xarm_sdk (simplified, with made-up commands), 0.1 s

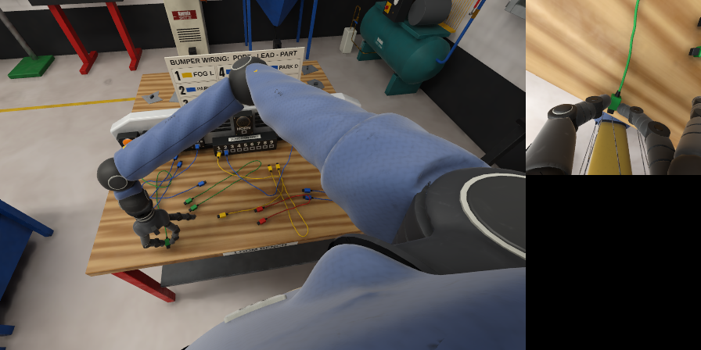R 592 106 913, -7 2 -100, 12 -99 -2, 64, tips 0 -15 176, 15 126 155, -15 17 179. Base. Head -30 53. Camera 123 -41 1752, 52 -31 -80, -51 -86 0
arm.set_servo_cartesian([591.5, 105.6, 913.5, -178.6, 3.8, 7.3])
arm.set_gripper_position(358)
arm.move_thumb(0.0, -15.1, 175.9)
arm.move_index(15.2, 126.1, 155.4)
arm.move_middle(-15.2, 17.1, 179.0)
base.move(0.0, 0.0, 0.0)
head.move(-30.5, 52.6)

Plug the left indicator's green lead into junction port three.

arm.set_servo_cartesian([590.7, 105.5, 923.5, -178.8, 4.0, 7.2])
arm.set_gripper_position(275)
arm.move_thumb(0.0, -7.2, 173.0)
arm.move_index(15.2, 126.3, 155.3)
arm.move_middle(-15.2, 4.6, 174.4)
base.move(0.1, 0.0, 0.0)
